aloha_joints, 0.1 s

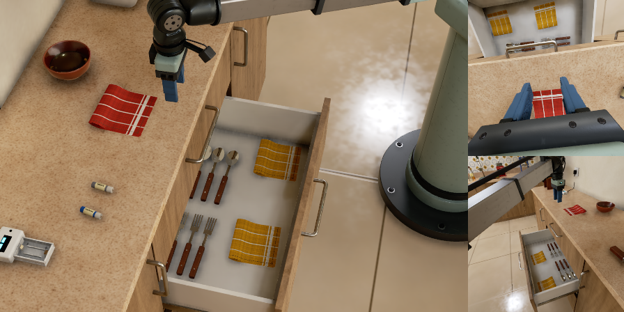R joints 6 101 225 225 0 -101 36, 978 -91 550, 0 0 -100, 67 74 0, 50. Camera 1451 991 1770, -31 -54 -78, -86 51 -1
[0.098, 1.765, 0.225, 0.225, 0.003, -1.764, 0.636, 0.53]

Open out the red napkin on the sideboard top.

[0.124, 1.757, 0.238, 0.238, 0.003, -1.757, 0.654, 0.53]
